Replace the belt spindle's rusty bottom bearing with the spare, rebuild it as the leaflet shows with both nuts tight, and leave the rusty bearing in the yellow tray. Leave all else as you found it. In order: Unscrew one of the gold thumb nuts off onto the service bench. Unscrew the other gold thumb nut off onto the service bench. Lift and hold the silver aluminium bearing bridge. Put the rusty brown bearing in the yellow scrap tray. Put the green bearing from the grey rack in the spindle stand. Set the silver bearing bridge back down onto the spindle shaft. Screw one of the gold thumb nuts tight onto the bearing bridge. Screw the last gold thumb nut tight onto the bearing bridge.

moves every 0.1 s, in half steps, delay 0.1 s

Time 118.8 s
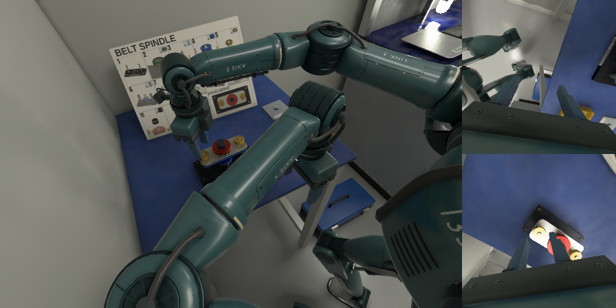C550 R475611346500600500529500596044e547561363 L531612312500600500457500590074e483564255

R528442496
R534436496
R532438494
R524452496
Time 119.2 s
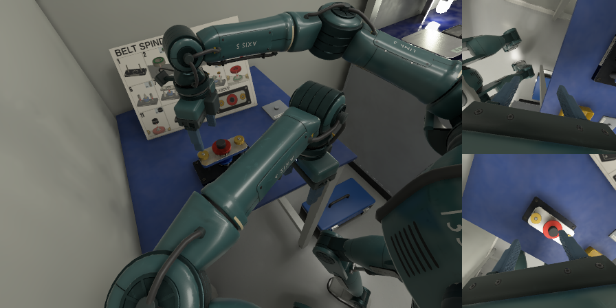C550 R482597345500600500529500596074e552553367 L531612312500600500457500590074e483564255

R514470497
R506486500
hold
hold
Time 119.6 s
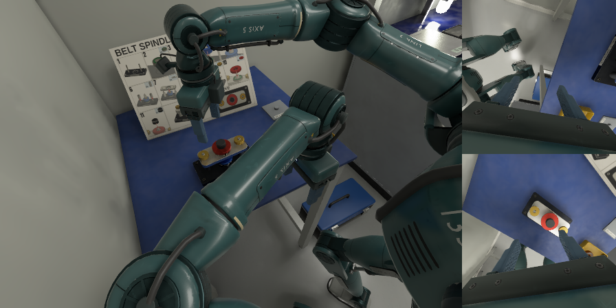C550 R484592344500600500529500596074e553551368 L531612312500600500457500590074e483564255

hold
hold
hold
hold
